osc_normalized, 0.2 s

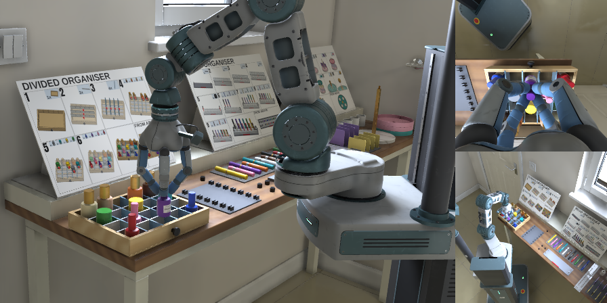R 480 -49 122, -1 0 -100, 100 -1 -1, 11, tips 0 -16 157, 16 0 157, 0 15 157, -15 0 157. Base. Camera 512 1222 589, -13 -95 -29, -99 12 5

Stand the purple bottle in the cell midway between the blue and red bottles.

[-0.001, 0.004, -0.143, 0.000, 0.000, 0.000, 1.00, 0.000, 0.000, 0.000, 0.000, 0.000, 0.000, 0.000, 0.000, 0.000, 0.000, 0.000, 0.000, 0.000, 0.000, 0.000]
